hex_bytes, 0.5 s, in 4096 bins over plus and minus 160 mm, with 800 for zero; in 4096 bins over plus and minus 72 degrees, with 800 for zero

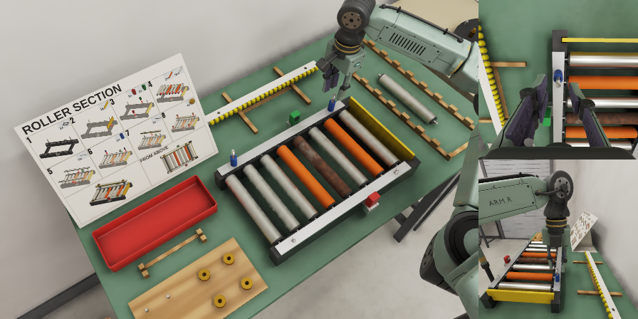R 245 811 752, 0 100 0, 56 0 -83, 32. Base. Camera 1815, -1 84 55, 100 2 0

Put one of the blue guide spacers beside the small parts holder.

7FB803A0D800800800BBB800800800
